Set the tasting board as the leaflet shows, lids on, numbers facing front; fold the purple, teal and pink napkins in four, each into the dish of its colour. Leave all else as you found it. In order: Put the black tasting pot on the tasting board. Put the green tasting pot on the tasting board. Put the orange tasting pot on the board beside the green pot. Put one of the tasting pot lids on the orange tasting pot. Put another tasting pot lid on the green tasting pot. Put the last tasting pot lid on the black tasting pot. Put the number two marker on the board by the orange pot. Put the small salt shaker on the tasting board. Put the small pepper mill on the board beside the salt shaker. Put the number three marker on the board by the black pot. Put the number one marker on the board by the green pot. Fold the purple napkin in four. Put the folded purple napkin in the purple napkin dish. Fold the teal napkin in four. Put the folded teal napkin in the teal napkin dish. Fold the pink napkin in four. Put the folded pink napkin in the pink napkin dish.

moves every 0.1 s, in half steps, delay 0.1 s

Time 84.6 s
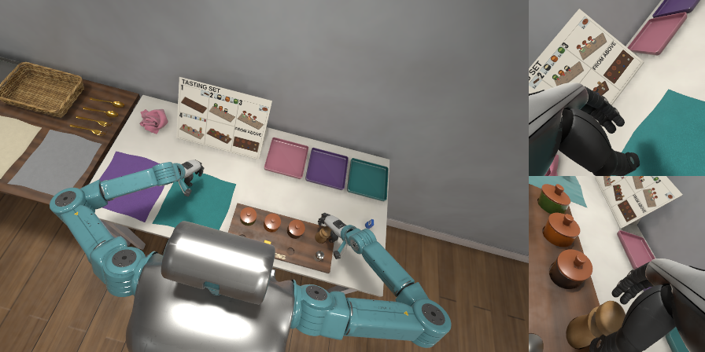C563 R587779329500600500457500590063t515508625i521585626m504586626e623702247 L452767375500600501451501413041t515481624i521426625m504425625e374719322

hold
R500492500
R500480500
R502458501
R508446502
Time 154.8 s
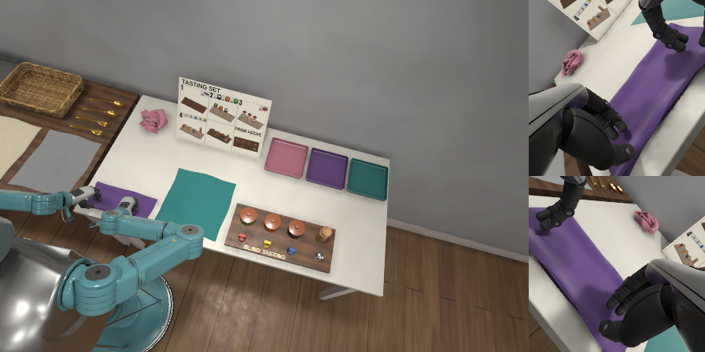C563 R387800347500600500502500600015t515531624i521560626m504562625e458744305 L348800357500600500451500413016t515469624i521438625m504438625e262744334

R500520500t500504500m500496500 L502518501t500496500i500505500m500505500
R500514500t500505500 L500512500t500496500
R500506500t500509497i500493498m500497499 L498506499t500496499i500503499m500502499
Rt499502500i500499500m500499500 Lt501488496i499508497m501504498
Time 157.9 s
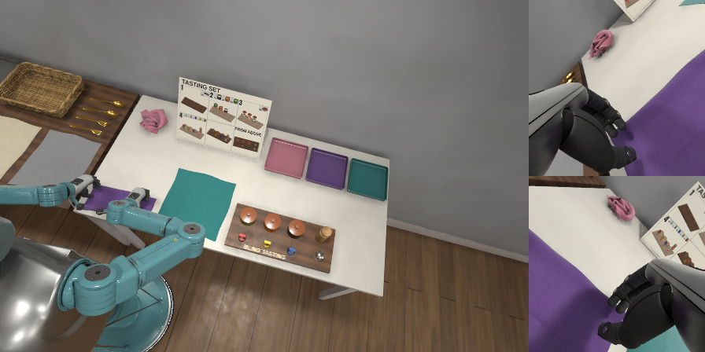C563 R396797357501600503521497598025t515527624i521567625m504567625e460742306 L345797369501600503477503403025t515473625i522433625m504433625e265745335

hold
L500500500
hold
R500504500 L500506500
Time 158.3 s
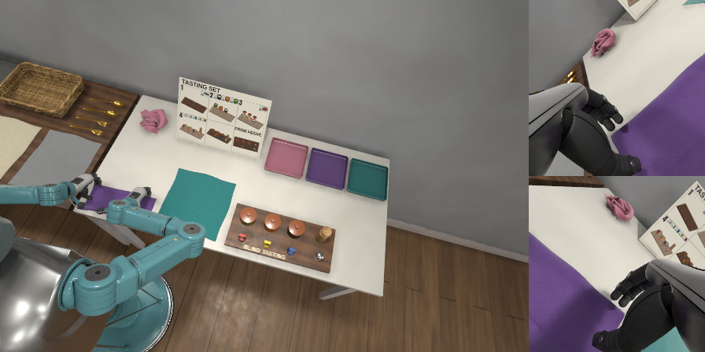C563 R397797358501600503522497598050t515515624i521579625m504579625e459742306 L345797370501600503479503402050t515486625i522421625m504421625e266745335

R500514500 L500514500
R500524500 L501522498e501502498
R500528500 L500526500e501504498
R500526500 L499526502e502506497
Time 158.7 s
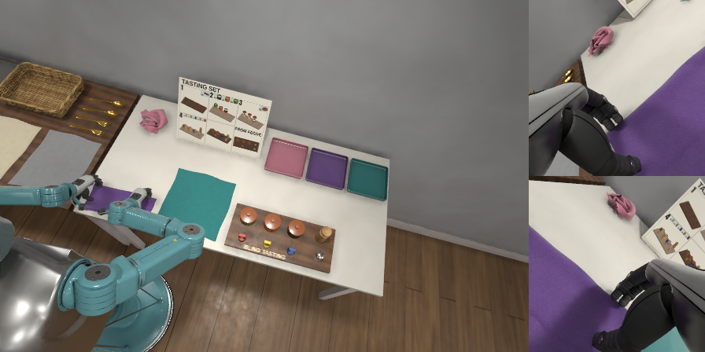C563 R397801358501600503522497598050t515515624i521579625m504579625e459743306 L345801369501600503478503402050t515486625i522421625m504421625e266746335

R500520500 L500522500
R501512498 L500512500
R501506498
Lt501500500
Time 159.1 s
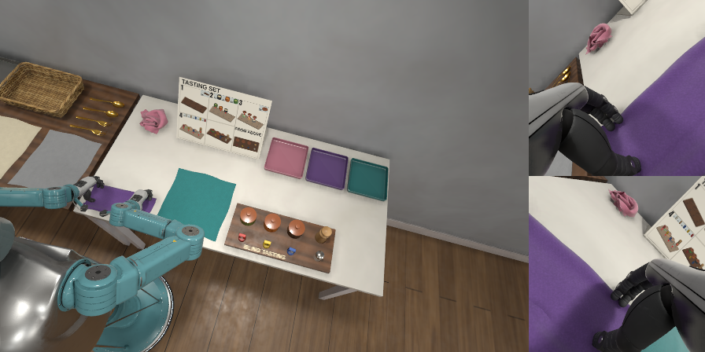C563 R397804358501600503522496598049t515515624i521579625m504579625e458745305 L345804369501600503478503402050t514486624i522421625m504421625e266747334

hold
Rt500499500
Rt500502500i500497500m500497500 Lt501497500i500502500m500502500
R500504500t500504500m500499500 Lt501496500m500501500
Rt500509499i500495499m500497499 Lt501491499i499505500m500502500
Rt501514498i500492499m500496499 L500504500t501486498i499508499m500504499
Rt501513498 Lt501486498i499508499
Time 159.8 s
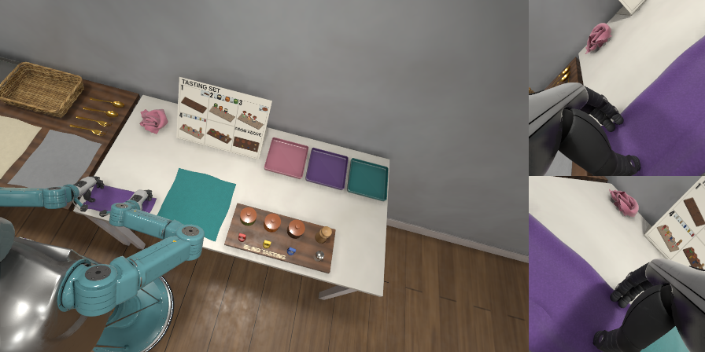C563 R396804358501600503522497598045t515517624i521576625m504578625e458745305 L345804369501600503478503402046t515483624i521423625m504422625e266747334

Rt501510498i500494499m500496499 Lt501489498i500507499m500505499
Rt500506499i500495499m500496500 Lt501493499i500505500m500505500
Rt500504500m500496500 Lt500495500i500504500m500505500
Rt500504500i500496500m500496500 Lt500496500i500504500m500504500
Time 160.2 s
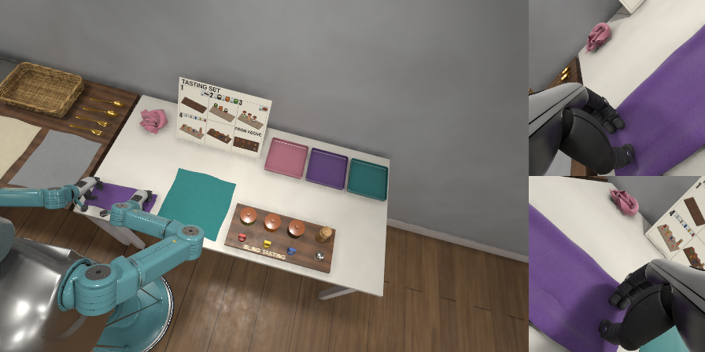C563 R397804358501600503522497598025t516531622i521568624m504573624e458745305 L345804369501600503478503402025t516469622i521432624m504428624e266747334

Rt499495502i500501501m500498501 Lt500496500i500504500m500504500
Ri500501502m500497501 Lt500495499i500504499m500504500
Rt499496502i500503501m500501501 Lt500495499i500504499m500504500
Rt500504500i500497500m500499500 Lt500497500m500503500
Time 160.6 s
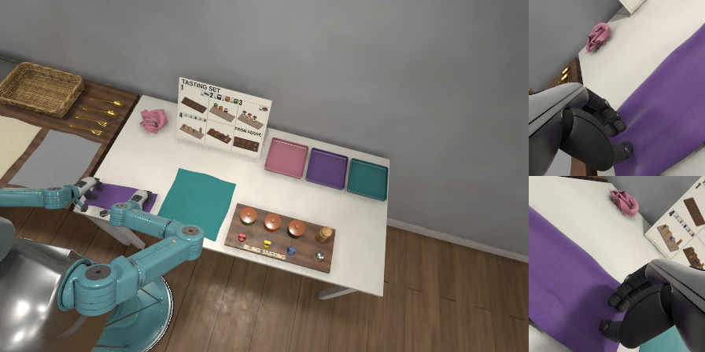C563 R396804358501600503522497598022t516531623i521567625m504569625e458745305 L345804369501600503478503402015t516465622i521437624m504433624e266747334

Rt501510498i500493498m500497499 Li500502500m500503500
Rt501511497i500492498 Lt500497500i500503500m500503500
Rt500509498i500494499m500496499 Lt500497499i500503500m500503500
Lm500503500
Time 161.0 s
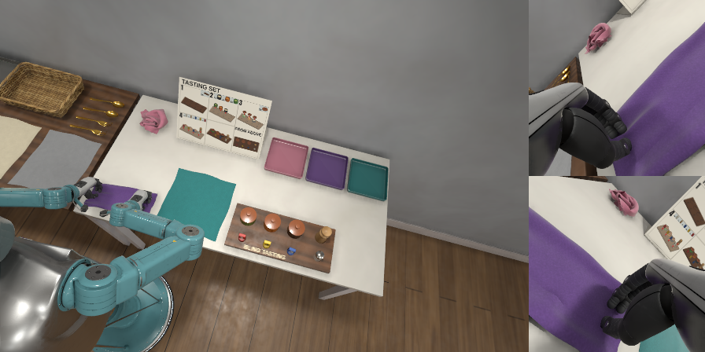C563 R397804358501600503522497598012t516537622i521561624m504566624e458745305 L345804369501600503478503402009t516461622i521440623m504436624e266747334

Ri500498500m500498500 Lt500498500i500503500m500503500
Rt500503499i500497499m500497499 Lt500497500
Rt499491503i500502502m500498501 Li500503500m500502500
Rm500498501 Lt500497499m500502499
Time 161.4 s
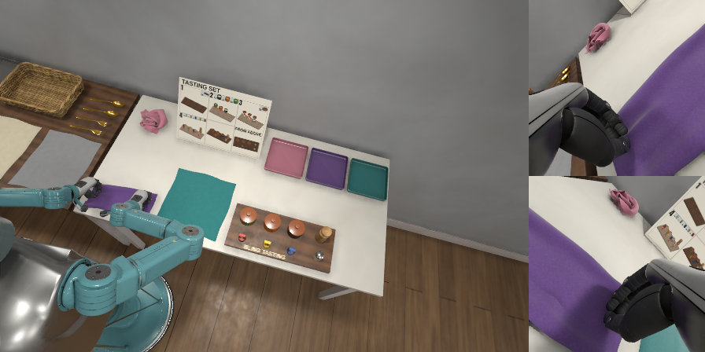C563 R397804358501600503522497598004t516542621i521558623m504564624e458745305 L345804369501600503478503402002t516458621i521443623m504440624e266747334

Ri500505502m500501502 Lt500499500m500502500
Rt500501500i500499499m500501500 Lt500501500i500501500
R501502498t501507498i500495498m500498499
Rt501511497i500492498m500497499 Lt500496499i500504499m500502500
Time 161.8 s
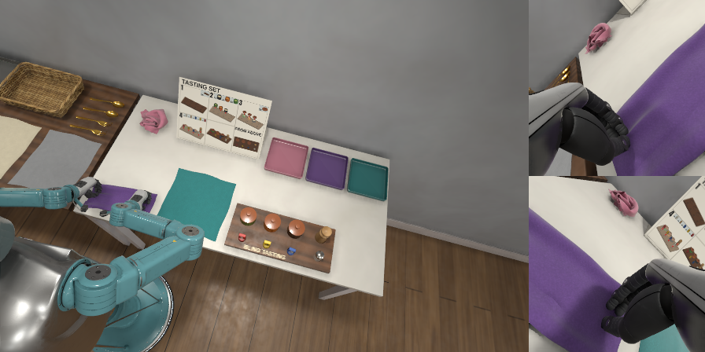C563 R397804358501600503522497598011t515536623i521561625m504563625e458745305 L345804369501600503478503402000t516458622i521444624m504442624e266747334

Rt501510497m500497499 Lt500495499
Ri500497499
Ri500497499m500498500 L498500499t500495498i500504498m500502499
Rt499493503i500502501m500500501 Lt500494498i500505498
Rt499496503i500500502m500498501
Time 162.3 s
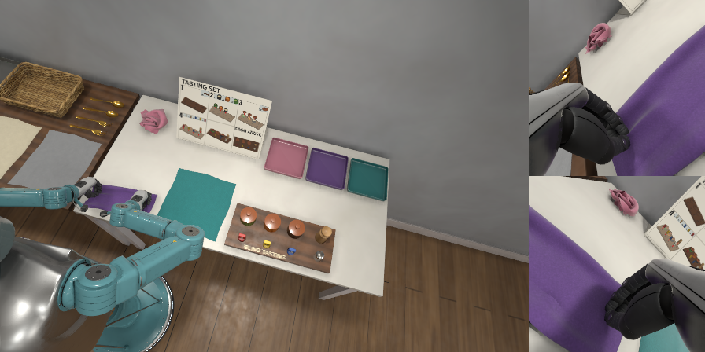C563 R397804358501600503522497598000t516545621i521555624m504560624e458745305 L345804369501600503478503402000t516457622i521444624m504443624e266747334

Rm500497501
Rt500501502i500497501m500496501 Lm500501500
Rt500502501i500495500m500495500
Rt500504500i500494499m500495500
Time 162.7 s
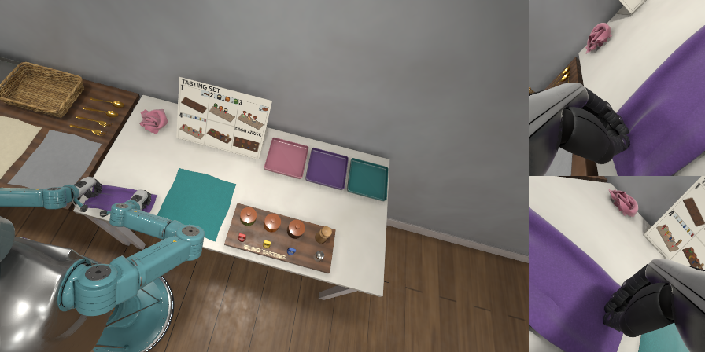C563 R397804358501600503522496598000t515542624i521555626m504557625e458745305 L345804369501600503478503402000t516457622i521444624m504444624e266747334

Rt500505500i500493499m500494500
Ri500493498m500495500
Rm500494499
Rt501506498i499493498m500497499
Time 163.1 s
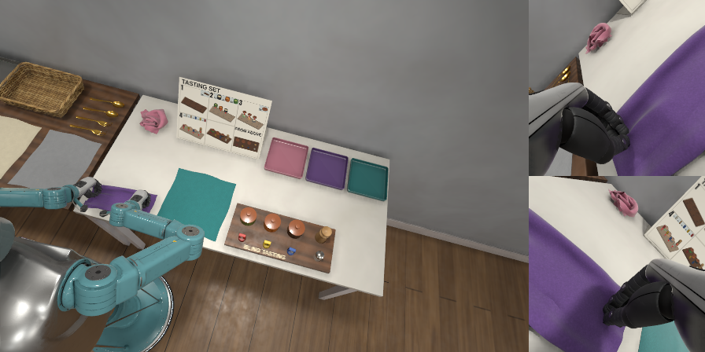C563 R397804358501600503522496598000t515543625i522553626m504551626e458745305 L345804369501600503478503402000t516457622i521444624m504444624e266747334

Rt501512496i498490496m500496498
Rt502517494i498487495m501495497
R501500498 L500498500
R501494498m501495498 L500494500
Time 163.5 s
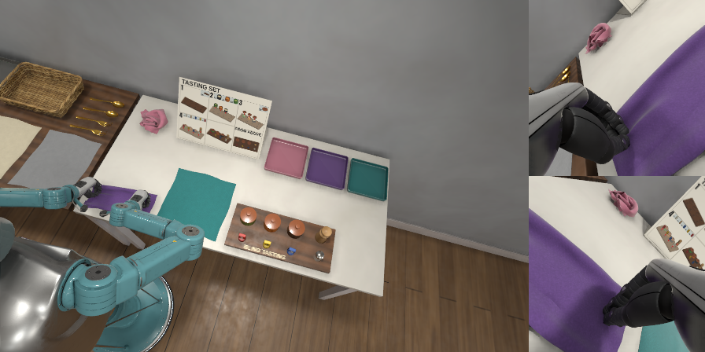C563 R396804358501600503522497598000t514543625i521550625m504549625e458745305 L345804369501600503478503402000t516457622i521444624m504444624e266747334

R502484501t502515495i499491496m500496498 L500488500
R500478504t502506497i499498498m500502499 L500482500m500501500
R501480510t501499499i500504501m500503500 L502480501
R503488515497500501500t501492499i500508500m500506499 L501480503
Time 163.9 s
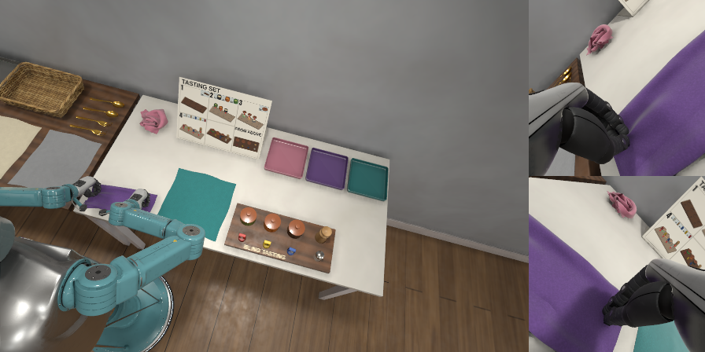C563 R397801358501600503522497598000t514544625i522551626m504549625e459744305 L345802369501600503478503402000t516457622i521444624m504445624e266746334

R505494519t501496500i500501500m500503501 L501482503
R505496519497500501500t500492500i500505499m500508500 L499484502
R502498513497500501500t500490500i500509500m500511501 L500490500
Rt500485500i500514500m500515500
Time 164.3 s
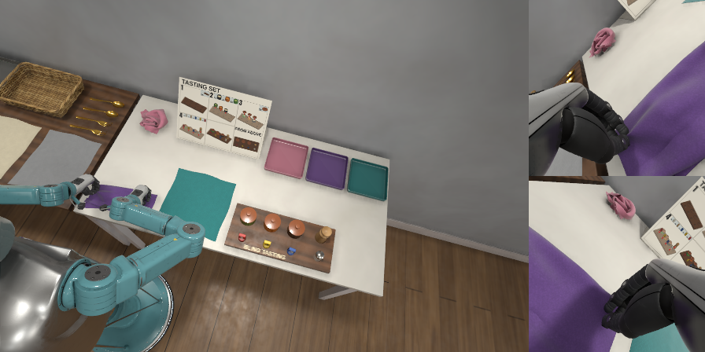C563 R397799361501600502522498598001t515539625i521556626m504554625e459743307 L345798370501600503478503402000t516457622i521444624m504445624e265745335

Rt500482500i500517500m500518500 L502498501
Rt500483500i500516500
Rm500511500 L500500500
hold
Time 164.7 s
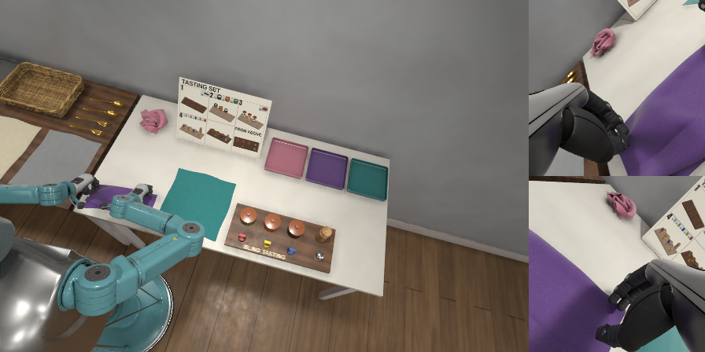C563 R397799362500600501522499598039t515520625i521573626m504574625e459742307 L345797370501600503478503402000t516456622i521444624m504445624e266745335

Rt500498500
hold
Lt501492497i499507498m500501499
L500506500t502484493i499512495m500504498
L500510500t502483493i499513495m500505498
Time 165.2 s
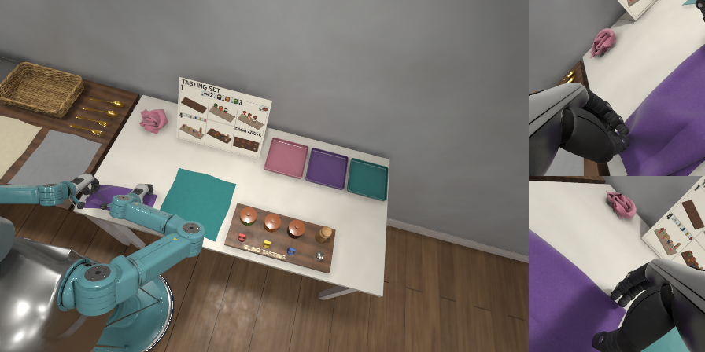C563 R397799362500600501522499598050t515514625i521579626m504579625e459742307 L345797370501600503478503402000t516456622i521444624m504445624e266745335

L500516500497500501500t502483492i499514494
L499522497
L499520497497500501500t502483492i499515494m501504498
L500514500i499514494
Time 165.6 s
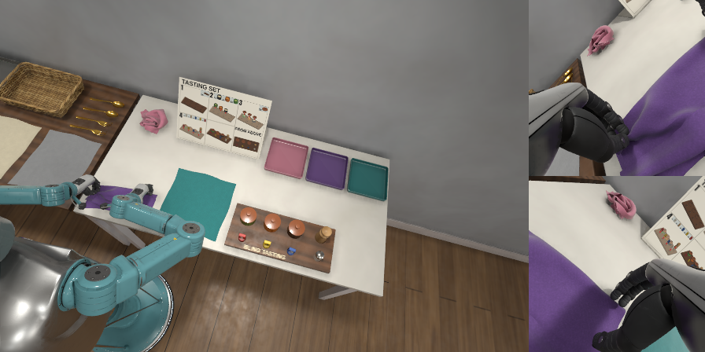C563 R398799362500600501522499598050t515514625i521579626m504579625e459742307 L345801369500600502478502402000t515455622i521444624m504447623e266746335

Lt501493496i499506497m500498500
Lt500511502i498491501m500487502
Lt500524503i499482501m500484502
Lt500527503i500480501m500485501
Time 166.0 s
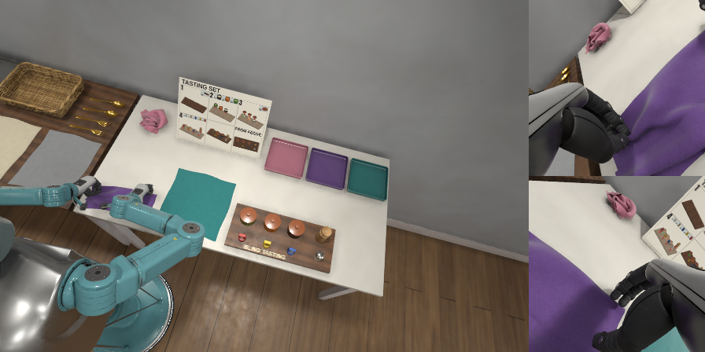C563 R398799362500600501522499598050t515514625i521579626m504579625e459742307 L345802369500600501478501402000t515456621i521444624m504444624e266747334

Lt500519502i500487501m500489501
Lt500508500
hold
hold
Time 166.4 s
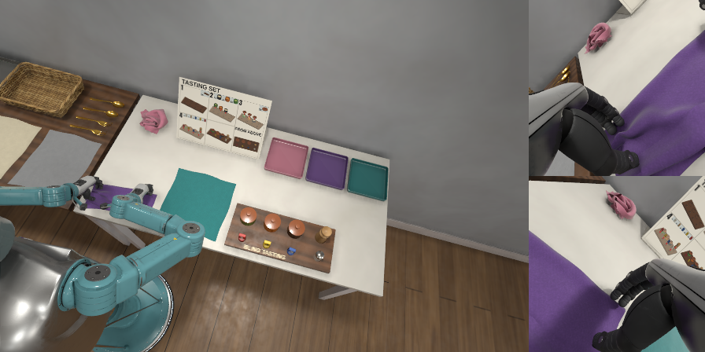C563 R397799362500600501522499598050t515514625i521579626m504579625e459742307 L345802369500600501478501402040t515481625i521425626m504427625e266747334

Li500501500
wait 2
L501492503t500502500i500498500m500497500
L502484504
L501480505t500504500i500495500m500495500e500486512
